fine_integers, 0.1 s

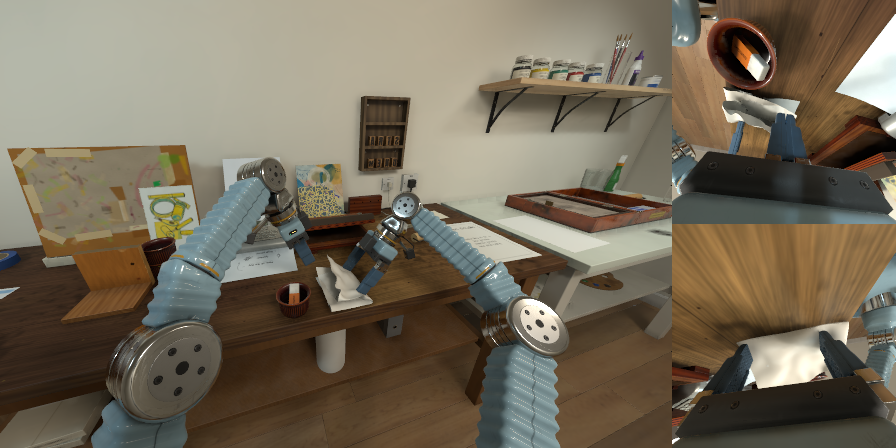R 520 -220 24, -1 61 -80, -100 -1 0, 94. L 542 -98 89, 4 -37 -93, 99 11 0, 1. Camera 62 -28 390, 88 -26 -40, -29 -96 0
51978,-21979,2353,-18585,18391,6285,9392,54206,-9809,8923,18925,21133,-3674,100

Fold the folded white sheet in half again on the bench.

52515,-21762,2386,-19305,17772,6435,9393,54187,-9747,8908,18921,21128,-3674,550
